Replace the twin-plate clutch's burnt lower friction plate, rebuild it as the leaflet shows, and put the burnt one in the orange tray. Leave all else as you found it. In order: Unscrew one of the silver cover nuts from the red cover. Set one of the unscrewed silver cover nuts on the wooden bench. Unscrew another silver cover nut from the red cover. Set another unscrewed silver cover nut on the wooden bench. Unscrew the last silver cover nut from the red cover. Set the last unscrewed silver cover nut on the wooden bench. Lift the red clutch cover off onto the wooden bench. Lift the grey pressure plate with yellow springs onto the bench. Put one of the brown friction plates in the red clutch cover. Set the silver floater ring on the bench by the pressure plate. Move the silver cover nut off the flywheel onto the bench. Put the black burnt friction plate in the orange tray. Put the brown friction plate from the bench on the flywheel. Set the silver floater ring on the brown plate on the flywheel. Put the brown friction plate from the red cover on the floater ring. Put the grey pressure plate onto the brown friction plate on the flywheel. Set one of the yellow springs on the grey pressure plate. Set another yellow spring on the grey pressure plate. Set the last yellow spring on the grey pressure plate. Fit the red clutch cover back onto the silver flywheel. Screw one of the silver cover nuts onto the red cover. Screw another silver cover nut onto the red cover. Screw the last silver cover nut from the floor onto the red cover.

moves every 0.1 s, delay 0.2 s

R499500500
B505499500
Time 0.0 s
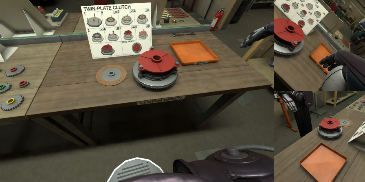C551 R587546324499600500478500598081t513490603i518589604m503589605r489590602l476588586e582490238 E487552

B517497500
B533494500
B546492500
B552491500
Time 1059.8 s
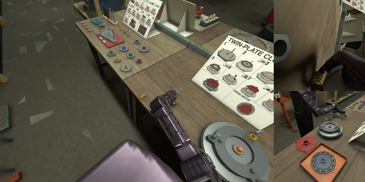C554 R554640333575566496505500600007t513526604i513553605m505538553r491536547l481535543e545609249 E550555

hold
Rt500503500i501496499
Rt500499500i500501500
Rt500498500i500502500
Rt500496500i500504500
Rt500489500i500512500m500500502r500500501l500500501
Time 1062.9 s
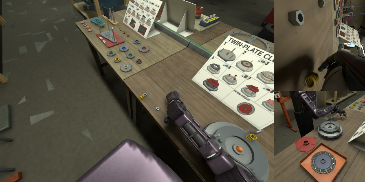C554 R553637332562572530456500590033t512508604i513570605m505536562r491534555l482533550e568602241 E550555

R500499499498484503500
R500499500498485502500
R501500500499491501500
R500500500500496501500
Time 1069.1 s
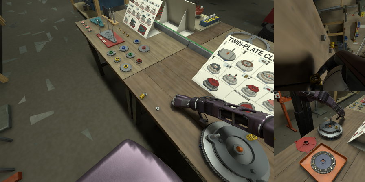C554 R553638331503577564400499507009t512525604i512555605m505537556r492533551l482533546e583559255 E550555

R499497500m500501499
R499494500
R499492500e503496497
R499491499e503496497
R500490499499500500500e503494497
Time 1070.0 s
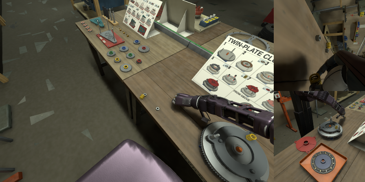C554 R554634331503578563400499507010t513525605i513556605m506537554r492534549l482534544e585555254 E550555

R500486500495505500500
R499485500494506501500
R499486500493507501500
R499490500
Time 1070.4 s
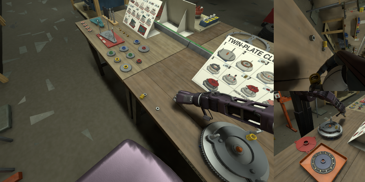C554 R554629331506581559401499512010t513525605i513556605m506537554r492534549l482534544e585550255 E550555

R499496500498502500500
hold
hold
hold
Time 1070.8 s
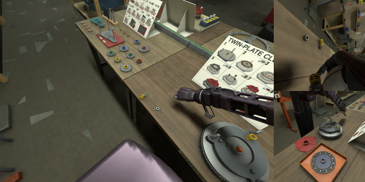C554 R554626330509585553402499519010t513525605i513556605m506537554r492534549l482534544e583544256 E550555

R499493500496504500500
R500487499492508501500e494481504
R500483499489511503500t500507498i501493498r500501499e492477504
R501483498488513504500t500506498i501494498e491477504
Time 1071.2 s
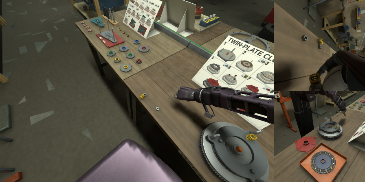C554 R554623330511587548403500524010t513525605i513556605m506537554r492534549l482534544e582540257 E550555

R501482498488513504500t500507498i501493498e490476505
R502482497488513504500t501506498i501494499e490477503
R504482496488513505500e492480501
R504484494488513506500e494482499
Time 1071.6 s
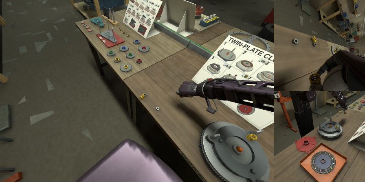C554 R556616329513594530409499541010t512525604i513556605m506537554r492535548l482534544e578531259 E550555

R507485492489513506500t500506499e498485497
R508487491490513506500e501488494
R509489489491513506500e503491492
R510490488491513507500e505492491
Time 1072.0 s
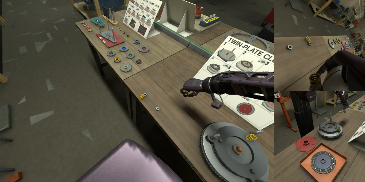C554 R558611326509599515417500556010t513525604i513556605m506537554r492535548l482534544e577526258 E550555

R510492487490513508500e507495490
R511494487490514509500e510498489
R511496486491515509500e512501486
R512496485492515509500e515503484
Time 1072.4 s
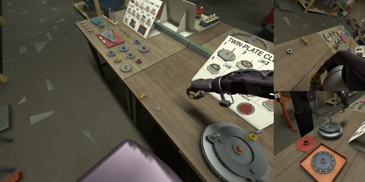C554 R563607319498600499431500572010t512525604i513556605m506537554r492535548l482534544e580522253 E550555

R513497484492515510500e516505481
R513497485493515510500e517507481
R513499485493515511500e517508480
R513499485494514511500e516508479
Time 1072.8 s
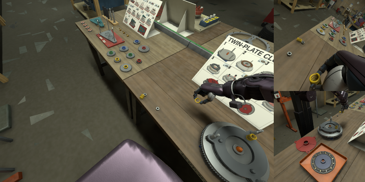C554 R568606313482598490449500586010t512525604i513556605m506537554r492535548l482534544e586524246 E550555

R512499484495514510500e515509477
R511498484495513510500e515509476
R511498484496513510500e514509475
R512498484497513510500e514510474
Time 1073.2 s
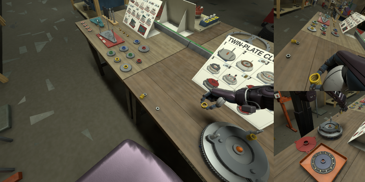C554 R572605307468594488465500594010t512525604i513556605m506537554r492535548l482534544e591526239 E550555

R511499484497513511500e513511472
R511498484497514511500e512511472
R511499484498514511500e511513471
R510499484499514511500
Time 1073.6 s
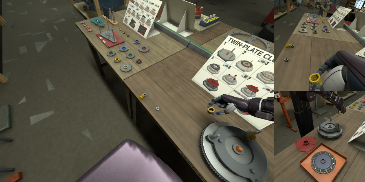C554 R577605301451587491483500599010t512525604i513556605m506537554r492535548l482534544e597531228 E550555

R510499484500514511500
R509499483500513511500
R507500483500512510500
R506501483500511509500
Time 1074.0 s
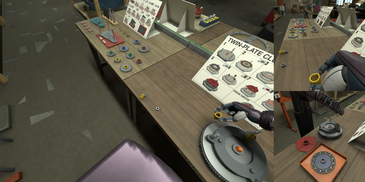C554 R581605293436577503505500600010t512525604i513556605m506537554r492535548l482534544e601536214 E550555

R504501484501510508500
R503501484501509507500
R503501484501507505500
R502501484501506504500
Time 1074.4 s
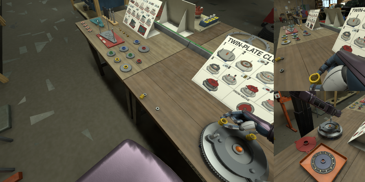C554 R583605288429569513518501598010t512525604i513556605m506537554r492535548l482534544e602539206 E550555

R501501485501504504500
R501502486500503503500
R501504487t502506498
R500505488
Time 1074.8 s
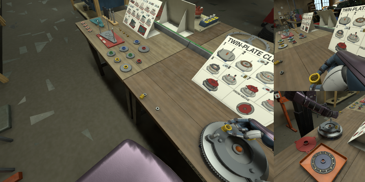C554 R584606281426564520526501596010t512525604i513556605m506537554r492535548l482534544e601542195 E550555

R499506489
R498506491
R498508493
R499509495
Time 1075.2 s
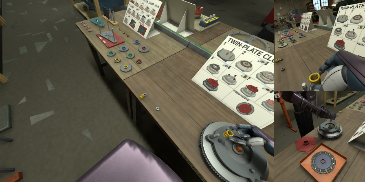C554 R585608277426564520527501596010t514525604i513556605m506537554r492535548l482534544e601543192 E550555

R499509497
R498508499
R498508499
R498506499
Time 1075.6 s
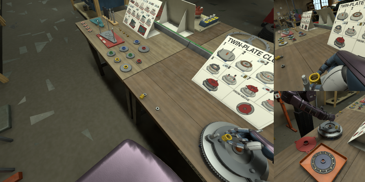C554 R584611275426564520527501596010t514525604i513556605m506537554r492535548l482534544e601545191 E550555

R498503499
R498501500t499506499
hold
hold
